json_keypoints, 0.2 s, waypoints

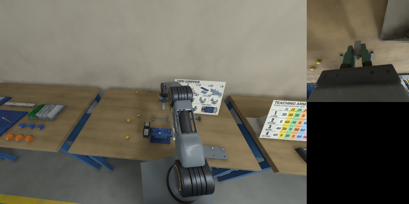R 632 -52 84, 1 0 -100, -20 -98 0, 19. Base. Head -10 46. Camera 20 152 763, 68 -12 -72, -17 -98 0
{"arm": {"points": [630.9, -51.8, 203.6, 636.4, -33.2, 83.6, 628.5, -71.5, 83.6]}, "base": [0.0, 0.0, 0.000], "head": [-0.175, 0.803]}

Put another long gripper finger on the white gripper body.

{"arm": {"points": [589.6, -41.0, 236.2, 593.6, -33.7, 116.1, 590.0, -53.8, 116.5]}, "head": [-0.172, 0.804]}
